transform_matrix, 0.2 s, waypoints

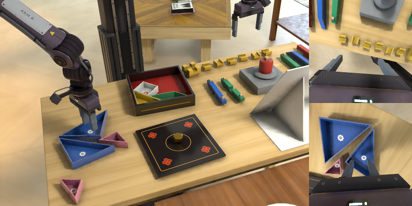R 358 -298 829, 0 0 -100, -96 -28 0, 40. L 204 449 904, 0 0 -100, 0 -100 0, 110. Base. Camera 1267 -450 1557, -74 32 -60, 44 90 -7
right matrix: 0.283 -0.959 0.001 0.358 -0.959 -0.283 0.003 -0.298 -0.002 -0.002 -1.000 0.829; gripper: 0.040
left matrix: 1.000 0.000 -0.002 0.204 0.000 -1.000 -0.001 0.449 -0.002 0.001 -1.000 0.904; gripper: 0.110
base: 0.000 0.000 0.000

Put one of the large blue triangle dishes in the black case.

right matrix: 0.277 -0.961 0.000 0.356 -0.961 -0.277 0.002 -0.296 -0.002 -0.001 -1.000 0.824
